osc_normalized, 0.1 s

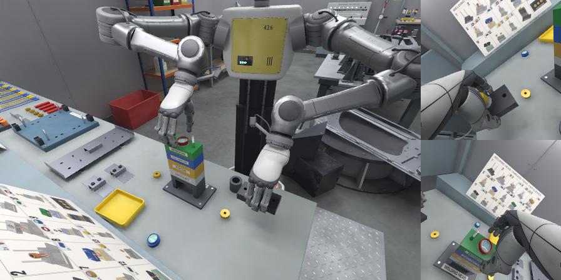R 618 -159 237, 0 0 -100, 97 -26 0, 67, tips 12 9 134, 25 93 136, 6 93 136, -11 93 132. L 685 83 122, 0 1 -100, -97 25 0, 47, tips 13 -18 134, 25 -81 136, 6 -82 136, -12 -82 131. Base. Camera 1070 83 570, -78 -26 -57, -30 95 -4

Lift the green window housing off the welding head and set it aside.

[0.002, 0.012, -0.055, 0.000, 0.000, 0.000, -0.30, 0.000, 0.000, 0.000, 0.000, 0.000, 0.000, 0.000, 0.000, 0.000, 0.000, 0.000, 0.000, 0.010, 0.031, -0.129, 0.000, 0.000, 0.000, 0.40, 0.000, 0.000, 0.000, 0.000, 0.000, 0.000, 0.000, 0.000, 0.000, 0.000, 0.000, 0.000, 0.000, 0.000, 0.000]
